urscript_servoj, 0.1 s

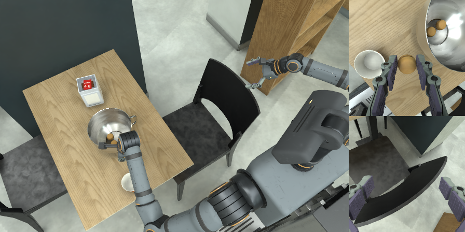R joints -12 77 117 88 -39 141, 517 -285 969, 57 47 -67, 76 -61 22, 106. L joints 10 41 111 32 -100 -108, 506 389 925, 31 16 -94, 84 -51 19, 33. Torso joints 710. Camera 3 432 2050, 42 -25 -87, -54 -84 -1
servoj([-0.2146, 1.3462, 2.0371, 1.5438, -0.6770, 2.4674]) # right
rq_move(0) # right
servoj([0.1819, 0.7173, 1.9416, 0.5642, -1.7524, -1.8905]) # left
rq_move(175) # left
set_torso([0.710])

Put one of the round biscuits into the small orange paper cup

servoj([-0.2134, 1.3443, 2.0369, 1.5413, -0.6799, 2.4693]) # right
servoj([-0.0252, 0.9362, 1.9760, 0.7852, -1.6332, -1.9457]) # left
rq_move(181) # left
